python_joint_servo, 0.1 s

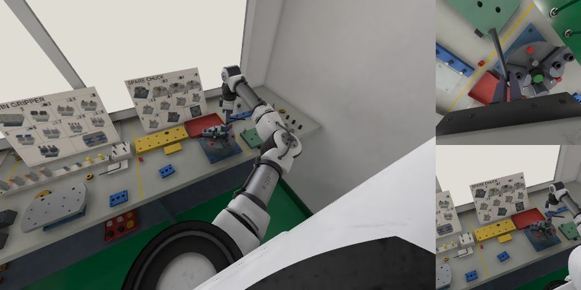R joints 67 85 -74 71 80 -103 127, 761 -344 994, 0 1 -100, -82 58 1, 7. Torso joints 683. Base. Head -26 49. Camera 240 -34 1472, 60 -29 -75, -44 -90 0
arm.servo_j([1.178, 1.486, -1.298, 1.232, 1.403, -1.800, 2.209])
arm.gripper.move(0.007)
torso.move(0.683)
base.move(0.000, 0.000, 0.000)
head.move(-0.450, 0.849)

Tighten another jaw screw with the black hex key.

arm.servo_j([1.173, 1.466, -1.280, 1.234, 1.372, -1.807, 2.634])
arm.gripper.move(0.000)
torso.move(0.687)
